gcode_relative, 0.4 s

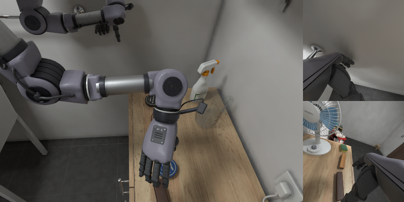R 474 -390 212, 16 -3 -99, -43 -90 -4, 92, tips 15 -6 125, 25 100 126, 5 101 125, -16 101 122, -39 99 105. L 289 309 213, 6 -2 -100, 60 -80 6, 96, tips 15 12 123, 26 -105 124, 5 -106 125, -16 -106 122, -40 -102 103. Camera 389 -617 712, 9 68 -73, 100 -9 4

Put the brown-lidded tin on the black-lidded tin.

T1 G91 G1 X21.4 Y27.9 Z-0.5 A-12.6 B0.8 C31.2 S91.6
T1 M100 (thumb) 0.1 -3.7 -1.3
T1 M100 (index) -0.2 1.7 -1.7
T1 M100 (middle) 0.0 -1.2 -0.1
T2 G91 G1 X7.0 Y-12.4 Z-12.2 A-6.0 B-1.8 C-0.8 S96.0
